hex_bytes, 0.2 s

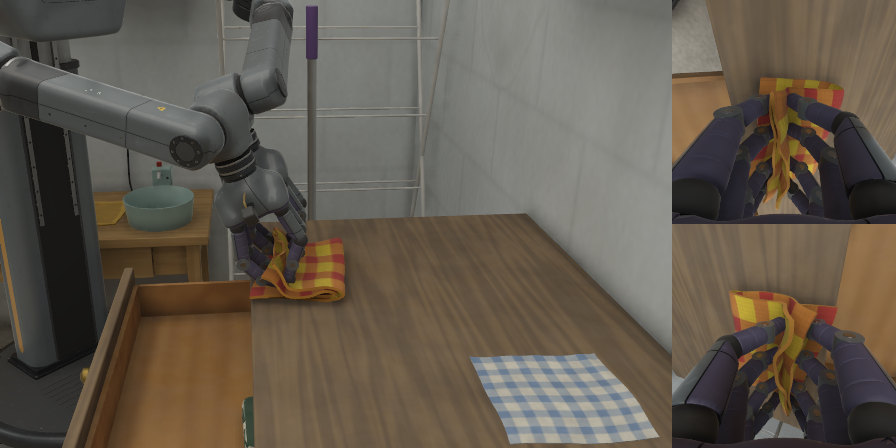R -77 499 1032, 36 93 8, -93 36 -11, 1, tips 22 -5 175, 22 15 175, -22 8 177, -22 -11 176. L -84 498 1140, 36 93 4, 93 -36 7, 0, tips 22 11 176, 22 -9 177, -22 -9 177, -22 11 176. Camera 1314, 1 38 93, 100 -1 0

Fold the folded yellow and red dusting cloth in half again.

7FE7FD8018008007FFFFF8008008008008008008008008008008008008028038018008007FFFFF800800800800800800800800800800800800
